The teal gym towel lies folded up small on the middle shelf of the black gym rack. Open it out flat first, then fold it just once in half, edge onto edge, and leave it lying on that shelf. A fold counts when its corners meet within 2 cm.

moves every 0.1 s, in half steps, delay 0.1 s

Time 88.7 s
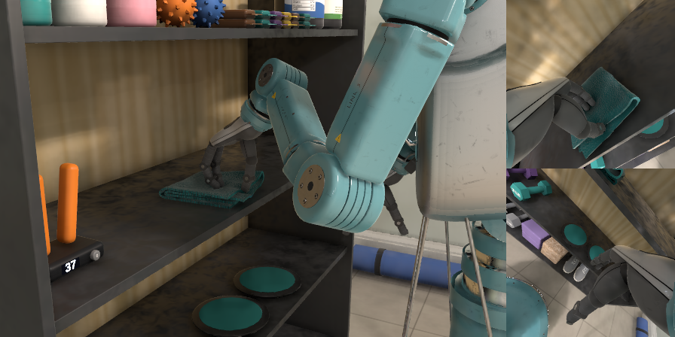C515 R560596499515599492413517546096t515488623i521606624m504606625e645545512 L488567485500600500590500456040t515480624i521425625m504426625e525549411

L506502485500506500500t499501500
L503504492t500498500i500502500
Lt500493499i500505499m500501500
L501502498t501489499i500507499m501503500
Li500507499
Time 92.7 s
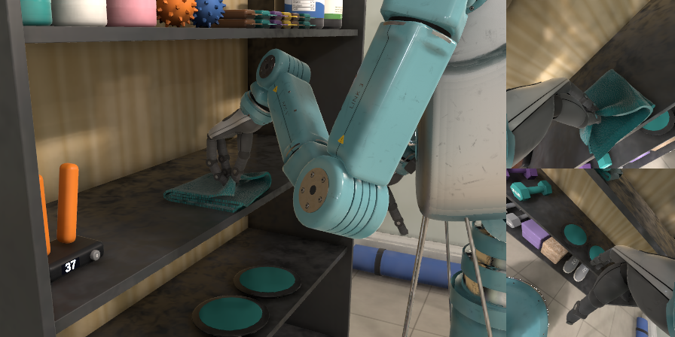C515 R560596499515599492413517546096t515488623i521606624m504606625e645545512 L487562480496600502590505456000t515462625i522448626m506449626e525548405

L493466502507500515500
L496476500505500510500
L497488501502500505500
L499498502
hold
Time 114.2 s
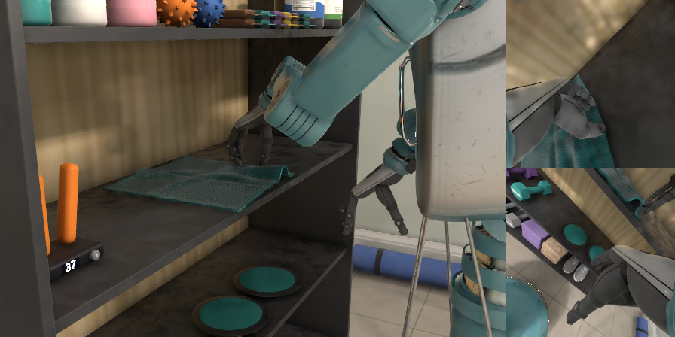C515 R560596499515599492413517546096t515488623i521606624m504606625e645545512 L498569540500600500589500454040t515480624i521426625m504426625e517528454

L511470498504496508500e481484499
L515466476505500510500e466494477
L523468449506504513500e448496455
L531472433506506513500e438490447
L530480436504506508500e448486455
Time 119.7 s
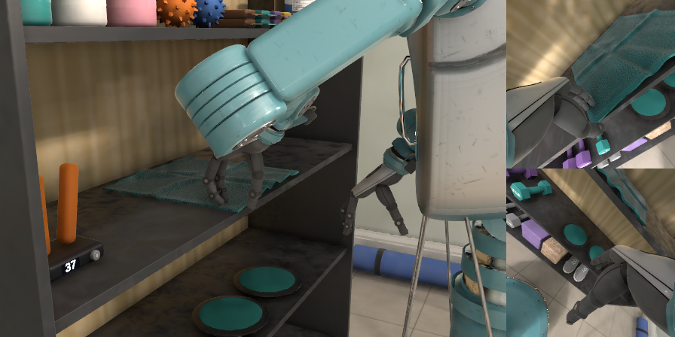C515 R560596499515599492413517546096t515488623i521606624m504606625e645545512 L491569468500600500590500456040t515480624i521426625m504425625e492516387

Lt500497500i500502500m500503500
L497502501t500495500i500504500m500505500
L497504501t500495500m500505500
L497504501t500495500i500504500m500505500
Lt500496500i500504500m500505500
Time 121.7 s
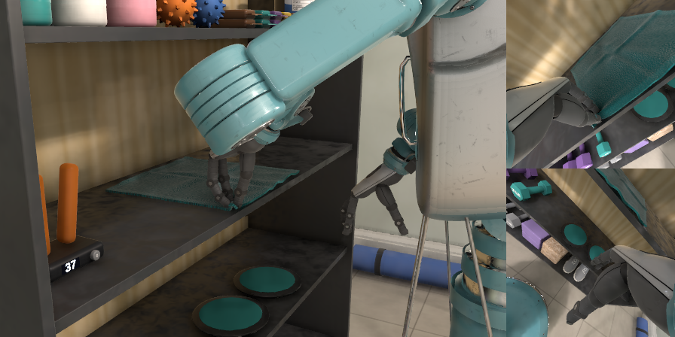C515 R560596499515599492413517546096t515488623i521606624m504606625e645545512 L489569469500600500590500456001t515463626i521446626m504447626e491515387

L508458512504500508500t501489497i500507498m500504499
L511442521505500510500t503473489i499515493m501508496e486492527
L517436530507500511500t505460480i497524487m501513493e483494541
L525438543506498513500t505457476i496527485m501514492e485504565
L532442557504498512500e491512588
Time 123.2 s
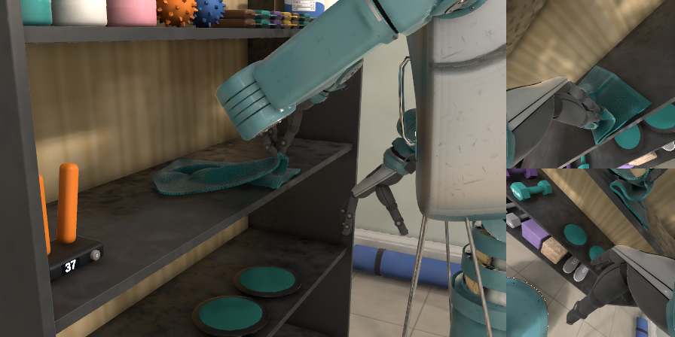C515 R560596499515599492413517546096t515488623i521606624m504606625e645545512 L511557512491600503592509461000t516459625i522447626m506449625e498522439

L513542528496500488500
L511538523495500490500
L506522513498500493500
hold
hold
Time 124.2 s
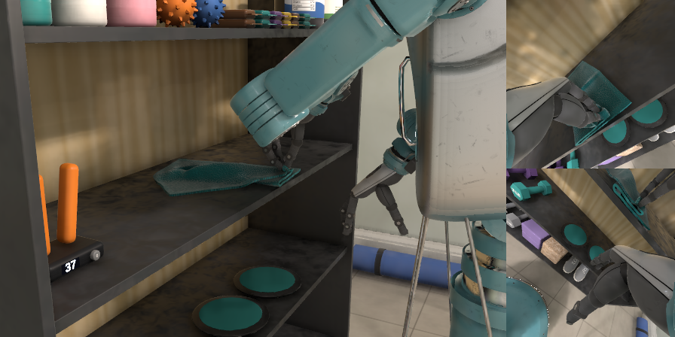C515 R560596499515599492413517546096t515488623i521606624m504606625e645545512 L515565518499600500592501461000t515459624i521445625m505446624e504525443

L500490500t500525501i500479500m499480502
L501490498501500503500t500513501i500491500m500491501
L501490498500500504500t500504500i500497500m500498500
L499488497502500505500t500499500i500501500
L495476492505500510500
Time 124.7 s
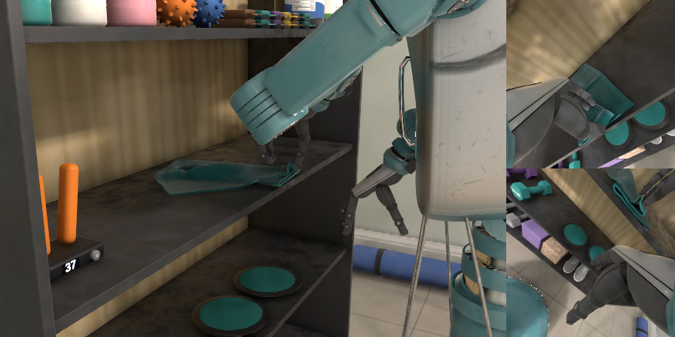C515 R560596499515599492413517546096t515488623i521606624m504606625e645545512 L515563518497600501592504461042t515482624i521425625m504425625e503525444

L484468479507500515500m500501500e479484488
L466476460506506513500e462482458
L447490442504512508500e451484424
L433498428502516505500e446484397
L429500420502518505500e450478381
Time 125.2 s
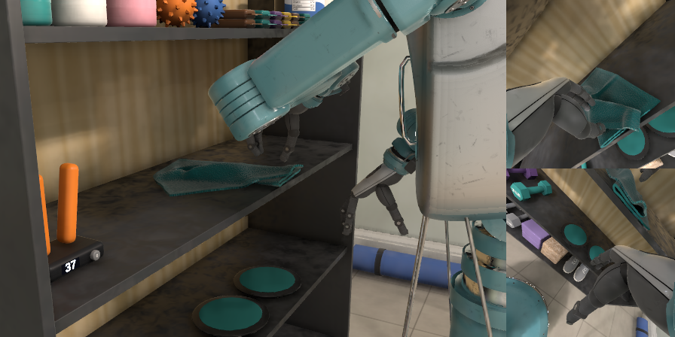C515 R560596499515599492413517546096t515488623i521606624m504606625e645545512 L506557508487599507589514456040t515481624i521425625m504426625e496521435

L426500417502518505500e458472371
L424500416502518505500e470464367
L425502419502518505500e481458367
L425502419504516506500e496454368
L426502417504516506500e507450372
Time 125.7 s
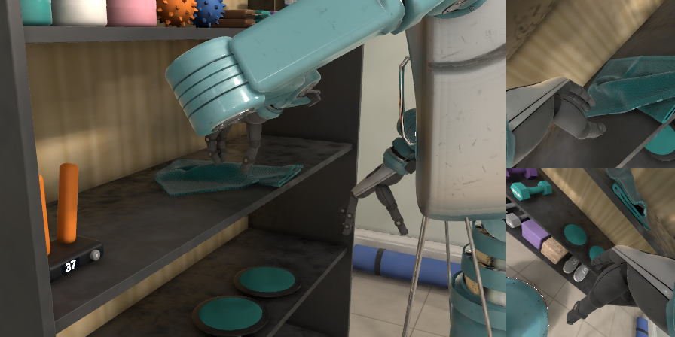C515 R560596499515599492413517546096t515488623i521606624m504606625e645545512 L486557487484598512579520442040t515481624i521425625m504426625e486513402

L429500420503516503500
L444502439501514503500
L461500460501510503500
L479500477
L488500487502502501500
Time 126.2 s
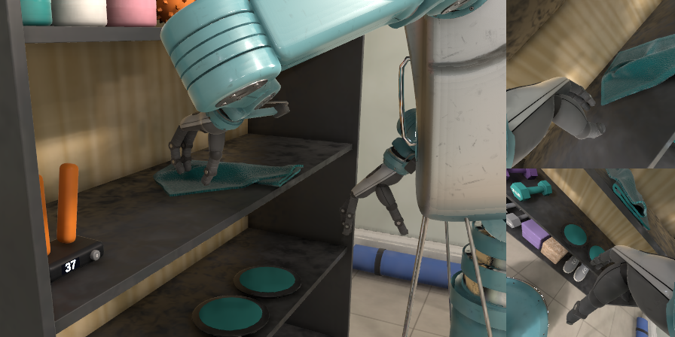C515 R560596499515599492413517546096t515488623i521606624m504606625e645545512 L472558471482597516571524434040t515481624i521425625m504426625e490503376

hold
hold
hold
hold
hold
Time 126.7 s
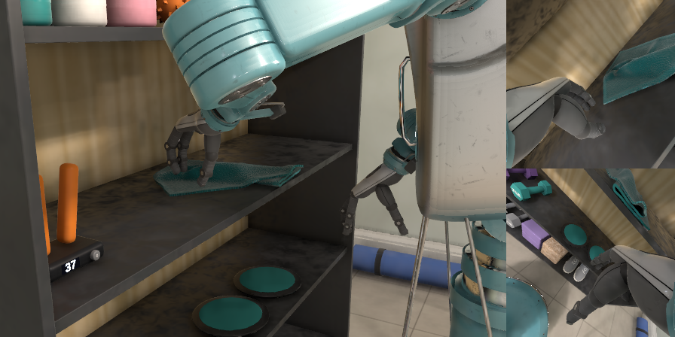C515 R560596499515599492413517546096t515488623i521606624m504606625e645545512 L471558470482597517571524434040t515481624i521425625m504426625e491502374

Le507516498
Le519536494
Le526546493
Le530548494
Le531550497
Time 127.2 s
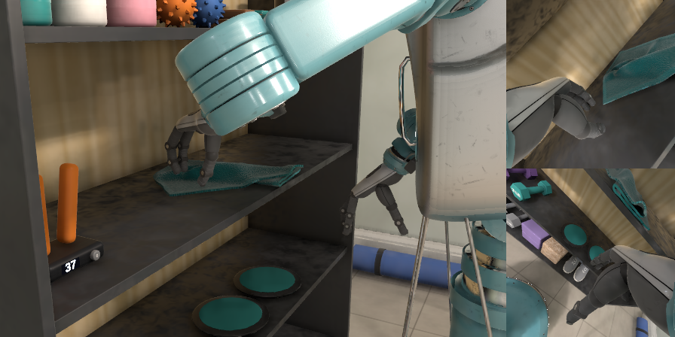C515 R560596499515599492413517546096t515488623i521606624m504606625e645545512 L471558470483597517571524434040t515481624i521425625m504426625e494508373

Le532552499
Le535552502
Le538554506
Le543556512
Le546558515
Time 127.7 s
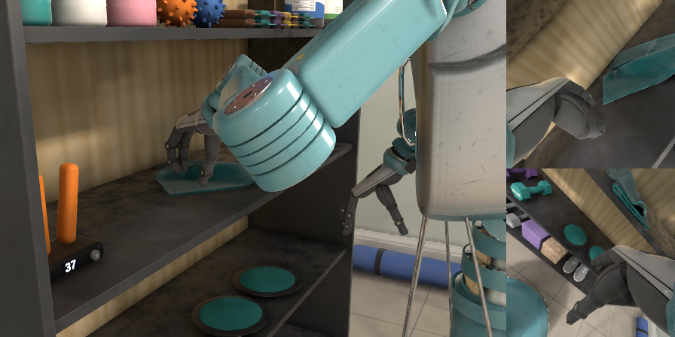C515 R560596499515599492413517546096t515488623i521606624m504606625e645545512 L471558470483597517571524434040t515481624i521425625m504426625e503521373

Le550558521
Le554560526
Le556560533
Le548548533
hold
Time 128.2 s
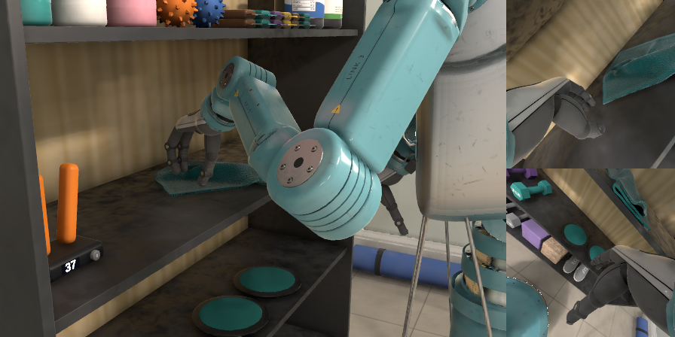C515 R560596499515599492413517546096t515488623i521606624m504606625e645545512 L471558470483597517571524434040t515481624i521425625m504426625e516536378

hold
hold
L491506518494510498500
L485512535491522495500
L481514546488528491500
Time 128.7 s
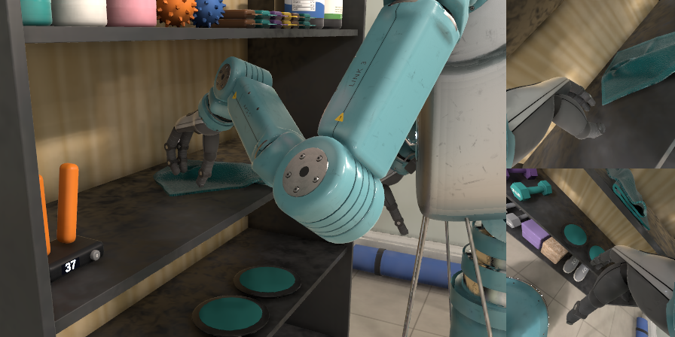C515 R560596499515599492413517546096t515488623i521606624m504606625e645545512 L470558473484598515568522430040t515481624i521425625m504426625e518539382

L480514548488528491500
L480514548488528491500
L480514548488530491500
L480514548488530491500
L481516544490528492500
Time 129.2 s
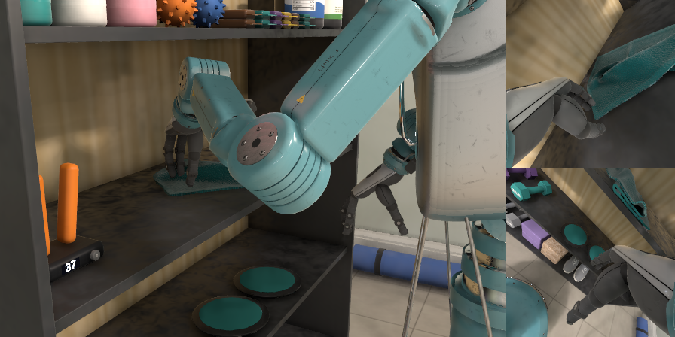C515 R560596499515599492413517546096t515488623i521606624m504606625e645545512 L465562485495600507548508413040t515481624i521425625m504426625e505534394

L486520531491518495500
L494524517492510497500
L497526508
L499524502496500499500
L500516500
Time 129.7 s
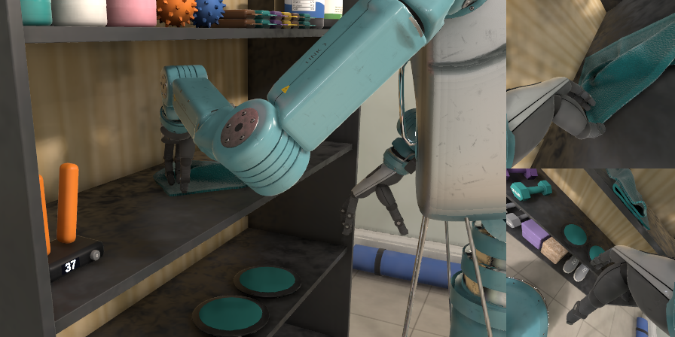C515 R560596499515599492413517546096t515488623i521606624m504606625e645545512 L463568491499600500537501407040t515481624i521425625m504426625e500532403

L500506500
hold
hold
L500502500t500497500i500502500m500503500
L499504502t500495500i500505500m500505500
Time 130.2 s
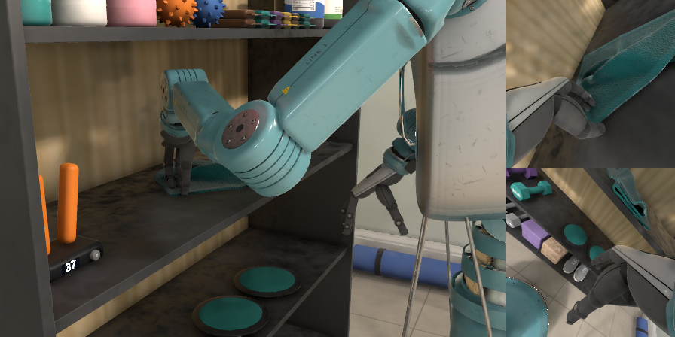C515 R560596499515599492413517546096t515488623i521606624m504606625e645545512 L463570491500600500538500407040t515481624i521426625m504426625e500532404

Lt500495500m500505500
L499502502t500496500i500505500m500505500
L499502502t500496500i500505500m500505500
Lt500496500i500505500m500505500
L499502502t500496500i500505500m500505500
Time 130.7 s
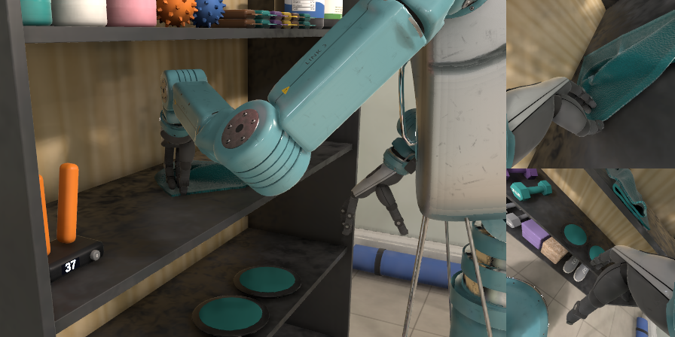C515 R560596499515599492413517546096t515488623i521606624m504606625e645545512 L462570491499600500538500407026t515474625i521433625m504434625e500532404

Lt500495500i500505500m500505500
L499502502t500495500i500505500m500505500
L499502502t500495500i500505500m500505500
Lt500495500i500505500m500505500
L497502501t500495500i500505500m500505500
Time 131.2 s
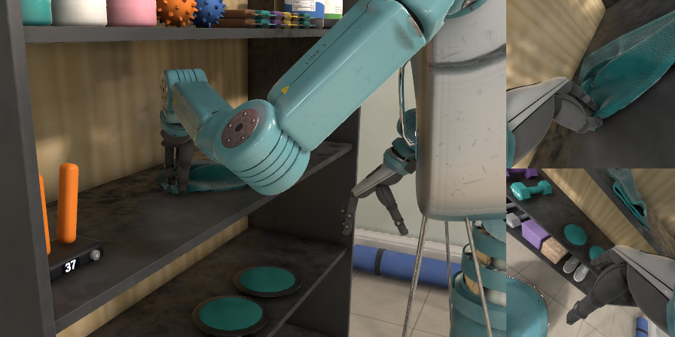C515 R560596499515599492413517546096t515488623i521606624m504606625e645545512 L462570492500600500538500407012t516467625i521440626m504441625e500532405

L497502501t500495500i500506500m500505500
L499504502t499495500i500506500m500505500
Lt499494500i500506500m500505500
L500504500t500492499i500507499m500506500
Lt500497499i500508498m500507499
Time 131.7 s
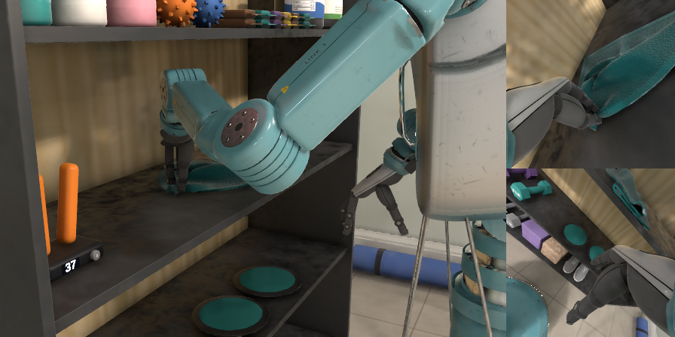C515 R560596499515599492413517546096t515488623i521606624m504606625e645545512 L462569492499600500538500407003t515464626i521446627m504447626e500532406

L500502500502500501500t501487496i500509497m500504498
L501482503511500504500t502470488i498518492m501509494
L503460510523500508500t505457479i497527487m501513492
L504448518530500511500t506454475i495529484m501515491
L505446527534500513500
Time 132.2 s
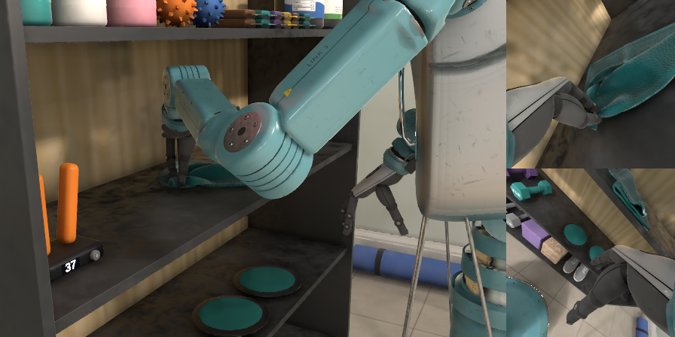C515 R560596499515599492413517546096t515488623i521606624m504606625e645545512 L462564494495599510537511408000t515463626i522448626m505448626e501533403

L507450545533500514500
L508454565531500514500i495530484
L511462581531500514500
L510470587530500511500
L513482590523494508500i495531483
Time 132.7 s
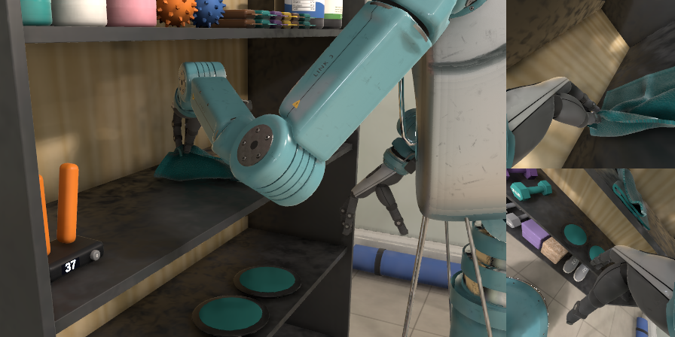C515 R560596499515599492413517546096t515488623i521606624m504606625e645545512 L464552511484591538534541416000t516462626i522448626m504449626e505537406

L510492593514488507500e524512579
L506506594511486506500e521504580
L498516591509486505500e526500584
L486532578506484502500t506456475e533500583
L477542562502482501500e530494575
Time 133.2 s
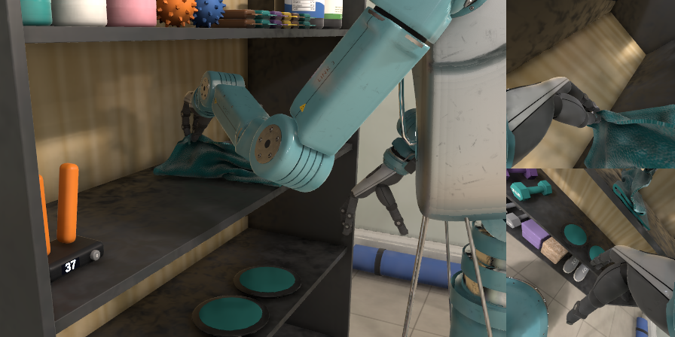C515 R560596499515599492413517546096t515488623i521606624m504606625e645545512 L465553535475585546540552425000t515462625i522447626m504448626e511539426

L469550531
L470550506
L473544492
L483534489
L492520493
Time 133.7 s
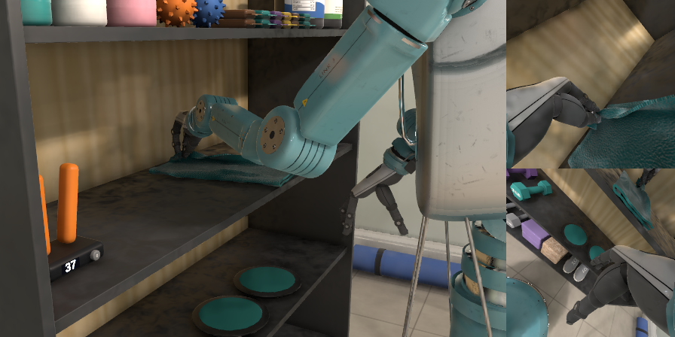C515 R560596499515599492413517546096t515488623i521606624m504606625e645545512 L458564540472585545545553428000t515462625i522447626m504448626e513537436

hold
L500500500
hold
Li495530484
L500496500t504469485i497519491m501506495
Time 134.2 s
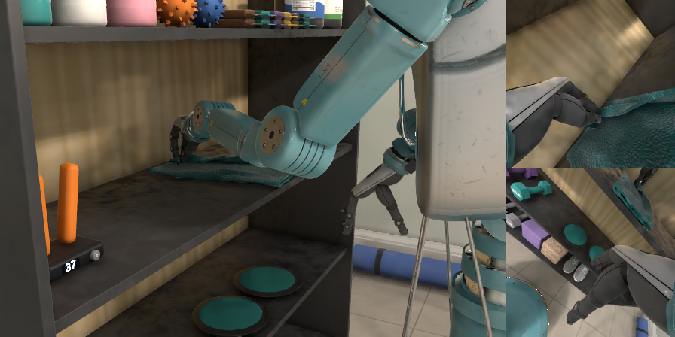C515 R560596499515599492413517546096t515488623i521606624m504606625e645545512 L457566540472585545545553428000t515462625i522447626m504448626e513537436

L500494500502500501500t501497496i499497498m500490499
L498492499t500517499i499481500m500484499
L498492499501500503500t500521500i499479500m500480500
L500490500503500503500t500520500i499481499m500484500
L501492498t500508500i499493499m500493500
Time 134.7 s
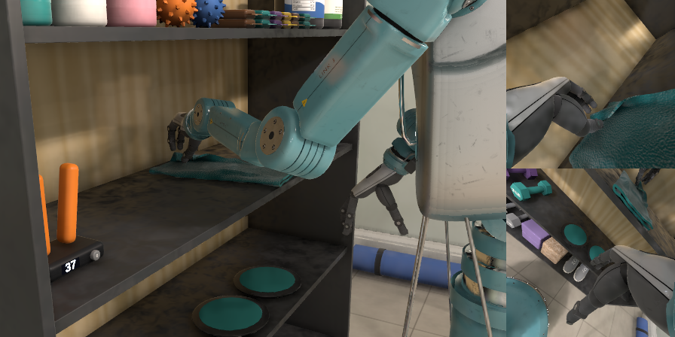C515 R560596499515599492413517546096t515488623i521606624m504606625e645545512 L457564540471584546544554428033t515477624i521429626m504429625e513537436

L501490498i500499499
L503486497t500499500
L512476492
L525472486497498497500
L546478474492492493500
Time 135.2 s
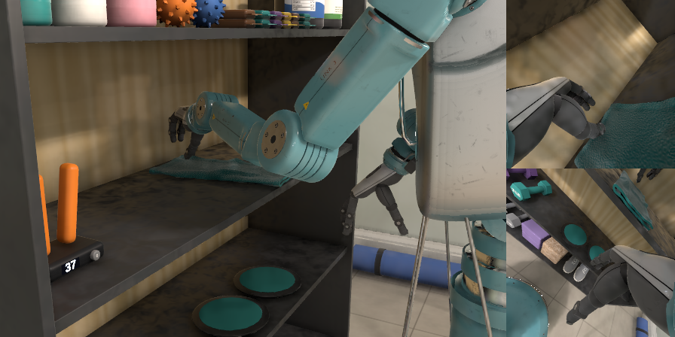C515 R560596499515599492413517546096t515488623i521606624m504606625e645545512 L459559538471584546544555429041t515481624i521425625m504425625e514538434

L565488462487486489500e531528475
L579496453484482486500e518522464
L585498448484480486500e504514461
L590500448484480486500e502508467
L590500448483480483500e514512480
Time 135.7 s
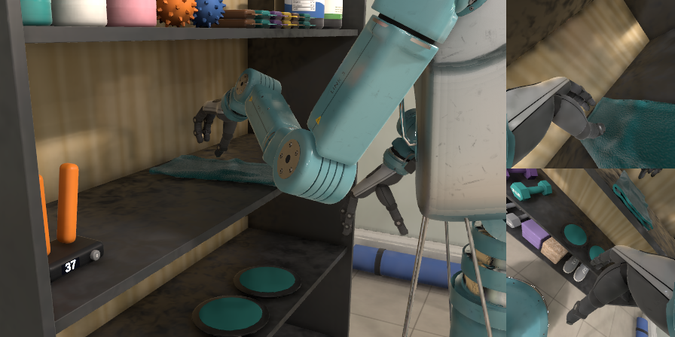C515 R560596499515599492413517546096t515488623i521606624m504606625e645545512 L478557527475591532559541430041t515481624i521425625m504425625e519544427

L590500448483480483500e534518494
L590500448483480483500e546520502
L590500448482482485500
L583500450482482485500
L565502462485486488500
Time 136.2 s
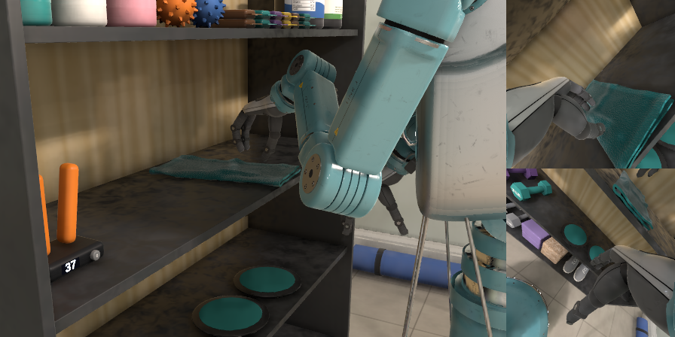C515 R560596499515599492413517546096t515488623i521606624m504606625e645545512 L501557512484598515575522438041t515481624i521425625m504425625e528548424

L545502476490490492500
L526500486
L514500492497498497500
hold
hold
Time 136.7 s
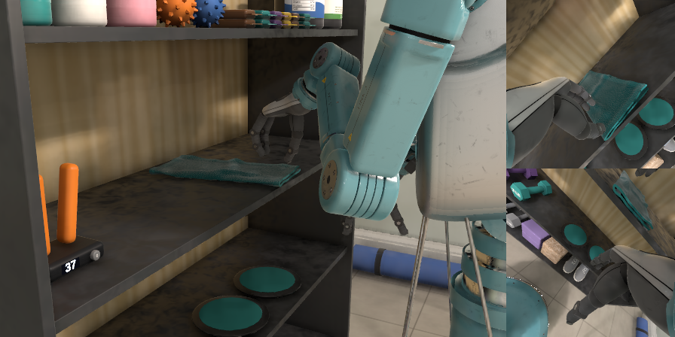C515 R560596499515599492413517546096t515488623i521606624m504606625e645545512 L510557507489599508580514442041t515481624i521425625m504425625e535550425

hold
L497498480497498497500
L493498455496498494500
L489496432495498492500
L486496422493496491500e488504451
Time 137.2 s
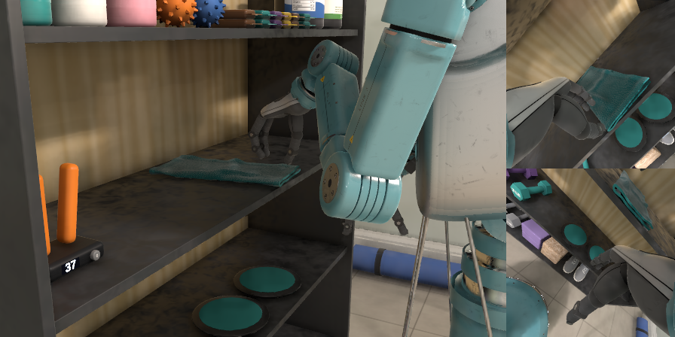C515 R560596499515599492413517546096t515488623i521606624m504606625e645545512 L509557500491599506581510442041t515481624i521425625m504425625e535551423

L486496416492496488500
L484496415490496488500
L486494416490496488500
L486496422492496488500
L491496439495498492500
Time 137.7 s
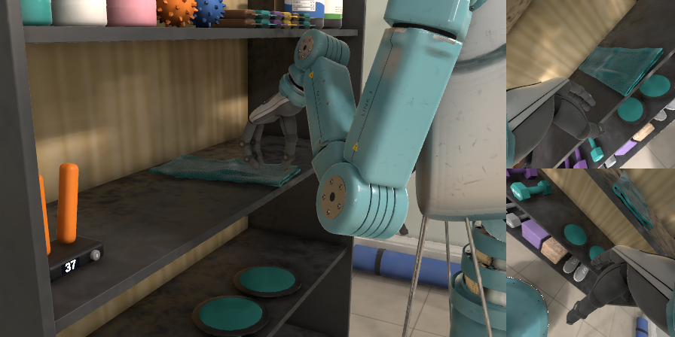C515 R560596499515599492413517546096t515488623i521606624m504606625e645545512 L506556478502600499583498445041t515481624i521425625m504425625e533551410

L492498459496498494500
L496500477
L498500489
L500500496498500499500
hold
